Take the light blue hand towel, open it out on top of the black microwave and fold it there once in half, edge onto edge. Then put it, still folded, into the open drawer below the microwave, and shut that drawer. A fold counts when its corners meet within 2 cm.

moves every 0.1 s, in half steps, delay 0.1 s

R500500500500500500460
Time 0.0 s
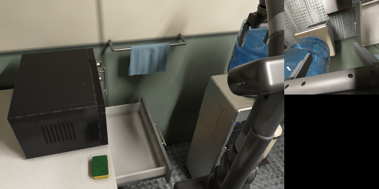C541 R623622473500600500403500475110e606603383

R482514516502506500460
R452536543506516499460
R431552561508522500500
R426556564510522500460
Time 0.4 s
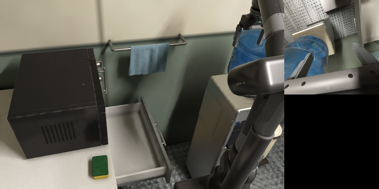C541 R617627479501600503402501482102e605603383

R427558562512522503460
R425560559512522503467
R426562557513522505500
R424564557513520507500
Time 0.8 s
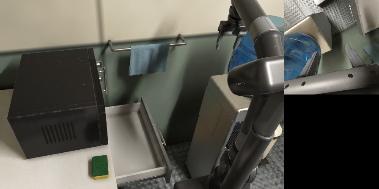C541 R601640492500599510400501499066e605604387

R424566555515520507500
R425568553515520507500
R428566549514520509500
R428570549516518512500
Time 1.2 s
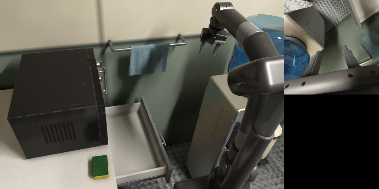C541 R587652502498598519401496512056e603604392

R426570547518518512500
R426572547516518512500
R426572547517518514500
R430574546517518516500
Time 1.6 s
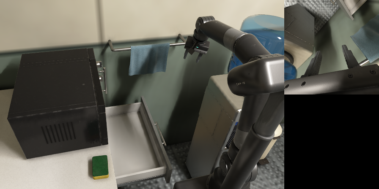C541 R569670513493595531405484526056e602605398

R431574544518516518500
R431576544520516519500
R429576542520514521500
R431578542521514523500
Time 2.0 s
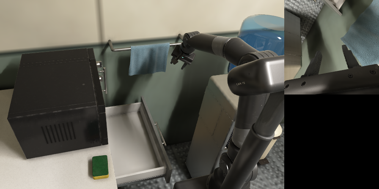C541 R554686523485588545412468534056e599607406

R435578543523512526500
R436576541525510526500
R440574538526510528500
R441568534526508528500
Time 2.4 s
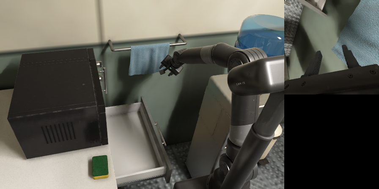C541 R539702532475576560423447535056e594610415

R449560534526504528500
R455554529526502528500
R461546526528500529500
R465538521529498527500
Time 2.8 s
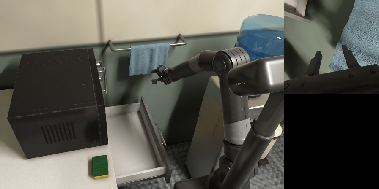C541 R528715538462557573437426525056e584615425

R471532518529496527500e472536551
R473526512529492527500e476540554
R475520511529492527500
R478514507527492526500
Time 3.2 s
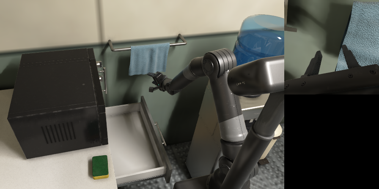C541 R522722541450532581453412506056e578623436

R481510504527490525500
R485504501530490523500
R488500497530490523500
R491498496530488523500
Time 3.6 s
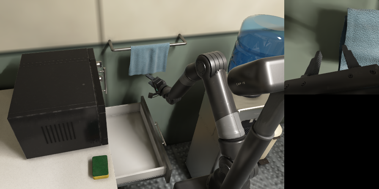C541 R518723542442505581470406485056e575633447

R493496496530488523500
R495494495530490523500
R499492494532490523500
R504490493532490521500
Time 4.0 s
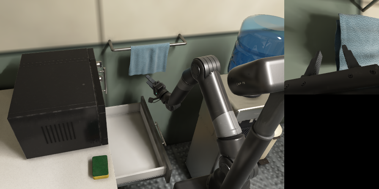C541 R517723541437482575486407466056e574643457

R506490491532492521500
R506490491532492521500
R510490492532492521500e489558532
R512490492533494520500
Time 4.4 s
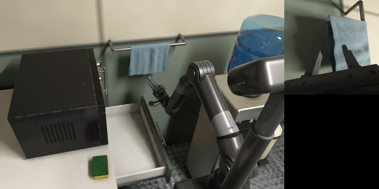C541 R518721539438455564503417445056e573655465

R512492492533494520500
R514496493531494517500e513554532
R513496495524496513500e551546538
R509496498512500509500e549526527
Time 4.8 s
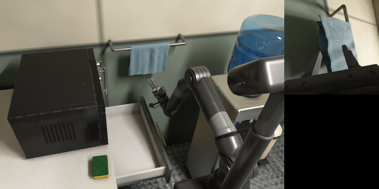C541 R521719537443432546518435426056e573667471

R504496501505500503500e522510511
hold
R500500500
R495494503
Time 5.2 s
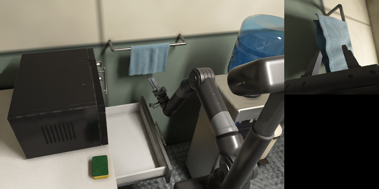C541 R522719537445428544520439424056e579670475

R486480515e516494502
R478466524e524490503
R476462525
R474464523
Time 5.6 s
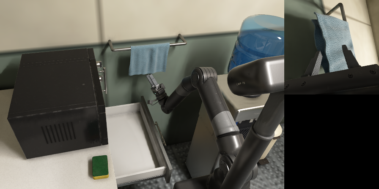C541 R518714541445428544520439424056e582669475

R473466521
R475466521
R475464521
R478470518
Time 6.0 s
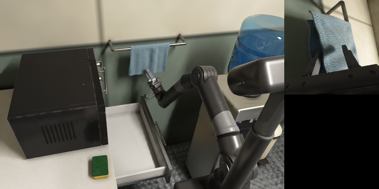C541 R513706546445428543520439424056e581667474

R488484510
hold
hold
hold
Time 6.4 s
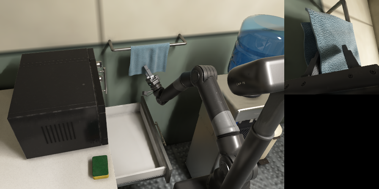C541 R510703547445429543520439424056e580666473

hold
R500498500500500500495
hold
hold
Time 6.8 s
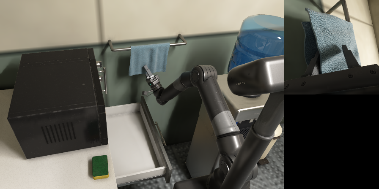C541 R510703547445429544520439424056e580666473

R500500500500500500495
R500500500500500500495
R500500498500500500495
R500500498500500500495
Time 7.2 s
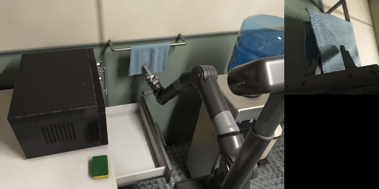C541 R510703547445429544520439424043e580666473

R500500500500500500495
R500500500500500500495
R500500500500500500495
R500498500500500500495
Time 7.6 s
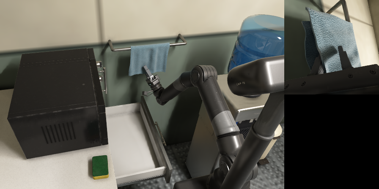C541 R510703547445429544520438424033e580666473

R500498500500500500495
R500500500500500500495
R500500500500500500495
R500500500500500500495
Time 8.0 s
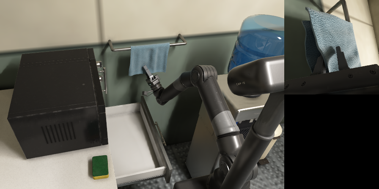C541 R510703547445429544520438424026e580666473

R500498500500500500495
R500500500500500500495
R500500500500500500495
R500500500500500500495
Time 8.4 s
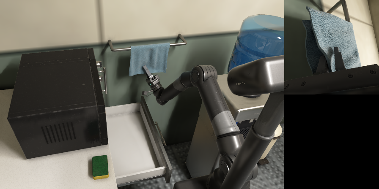C541 R510703547445429544520438424013e580666473

R500498500500500500496
R500498500500500500497
hold
R500500500500500500497
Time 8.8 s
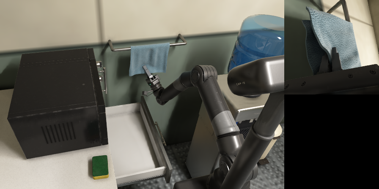C541 R510703547445429544520438424006e580665473

hold
hold
hold
hold
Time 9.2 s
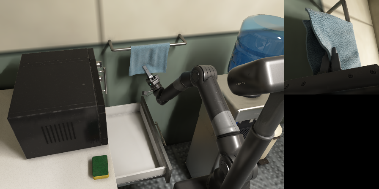C541 R510703547445429544520438424003e580666473

R502500500500500500505
hold
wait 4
R504476474488500497500
R509452449477498495500
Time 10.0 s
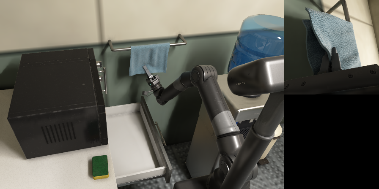C541 R510703547445429544519438424004e580666473

R511440439473498492500
R509442443473498492500
R505438450471498492500
R503434460469498491500
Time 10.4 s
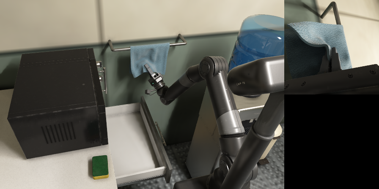C541 R512692536441441555517425436004e586645461

R496432470467498491500
R492430480465498490500
R491428486463498490500
R490426490463498490500
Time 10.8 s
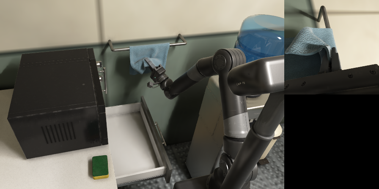C541 R512678529437459566512411457004e592625442

R488426489464498488500
R490426488464498488500
R489430485463498490500
R487438487463500490500
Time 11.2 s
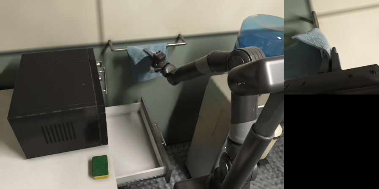C541 R509662526433483573505402482004e596611419

R487444487465504490500
R485450486465510492500
R485458484465512492500
R483462484465512492500
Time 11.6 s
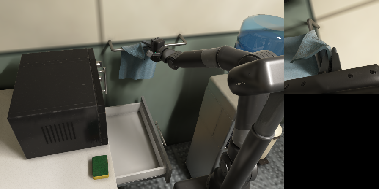C541 R506650524435507576499400508004e598606404

R487468487471510493500
R489476487477506495500
R490480490480506496500
R488476489479508495500
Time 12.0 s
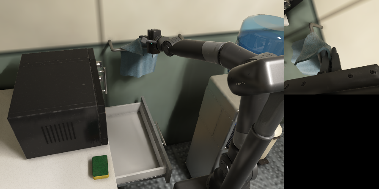C541 R503643521441526577496405530004e597605398

R484468482470510495500
R488462479466512495500
R486464472465510492500
R480470461465506492500
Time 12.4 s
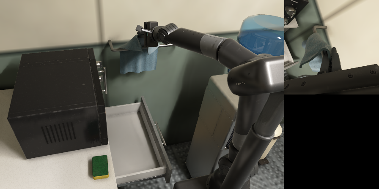C541 R501637517448544573495413549004e594605396

R480472451464500494500
R479474440462496496500
R479474436462494496500
R479476430462494496500
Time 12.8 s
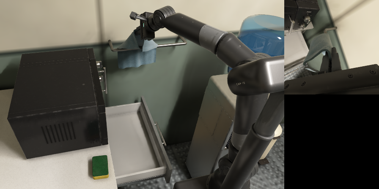C541 R497631509451561562493426567004e592606398

R482478426462494496500
R486480423468494495500
R490484414476494497500
R495488403484494497500
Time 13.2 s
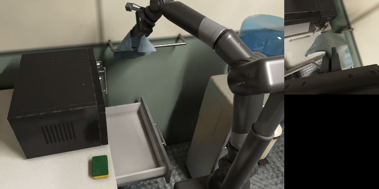C541 R493626491451578539487450585004e590606400

R501492396488492497500
R505494393490492498500
R506494389490492498500
R504494388490492498500
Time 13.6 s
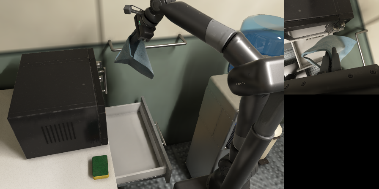C541 R493624469451582529482458589003e595604390

R504494390490492498500
R498494391490490498500
R487496393492486498500
R476498396497484497500
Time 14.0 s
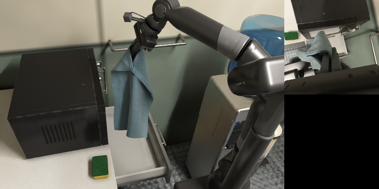C541 R493623445450584520476464590004e601603380

R466498396498480500500
R461498399498478500500
R456500402500478500500
R449502409500480500500
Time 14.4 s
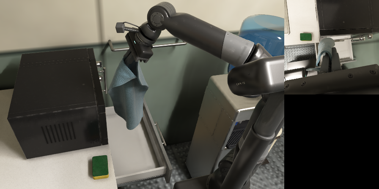C541 R486622423449585512463466586003e603603376

R438502419502482502500
R426502435503488503500
R415504448505496503500
R426504465505500503500
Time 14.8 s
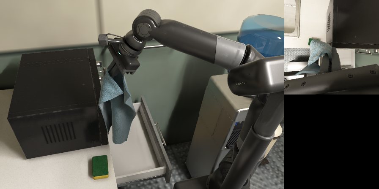C541 R473623405447585507453464581003e598604380

R461502483
hold
hold
hold
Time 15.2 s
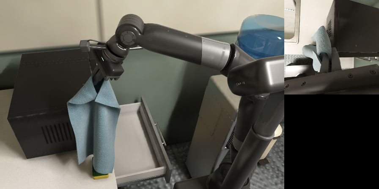C541 R464624401446584509454462580003e590604385

hold
hold
R456502488502500502500e462506512
R413504475505502503500
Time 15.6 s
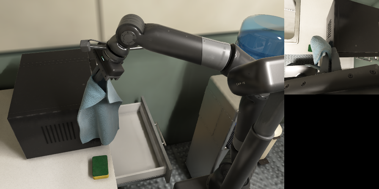C541 R464624401446584509454462580003e591604385

R393510466507502504500
R404504472507502506500
R438504482505500503500
R479502493
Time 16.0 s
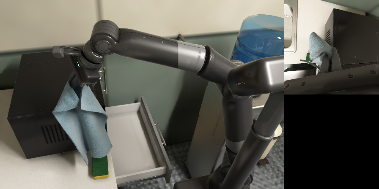C541 R444625395445582513456458579003e572609390

hold
hold
hold
hold
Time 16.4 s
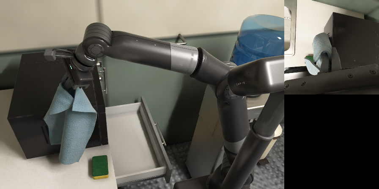C541 R441625394444582514456456578003e569610390

hold
hold
hold
hold
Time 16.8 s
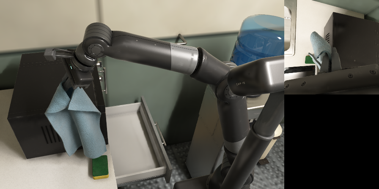C541 R441625394444582514456456578003e569610390

hold
hold
R497532516500504500500
R495568534498506500500
